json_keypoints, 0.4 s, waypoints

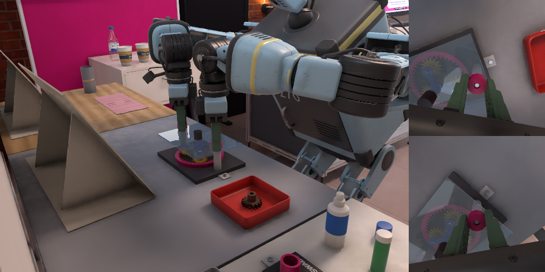R 496 -71 80, 0 0 -100, -55 -84 0, 25. L 493 92 81, 0 0 -100, 53 85 0, 25. Base. Camera 912 724 413, -48 -79 -38, -84 54 -4
{"right": {"points": [496.0, -71.8, 199.5, 508.1, -52.5, 79.6, 483.4, -90.2, 79.5]}, "left": {"points": [493.4, 92.3, 200.7, 505.4, 111.2, 80.6, 481.3, 72.7, 80.7]}, "base": [0.0, 0.0, 0.000]}

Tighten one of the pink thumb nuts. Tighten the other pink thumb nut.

{"right": {"points": [495.8, -72.9, 199.6, 505.0, -58.8, 79.6, 486.6, -86.3, 79.5]}, "left": {"points": [493.4, 92.3, 201.7, 510.5, 117.9, 81.6, 476.1, 65.9, 81.8]}, "base": [-0.1, 0.0, 0.000]}
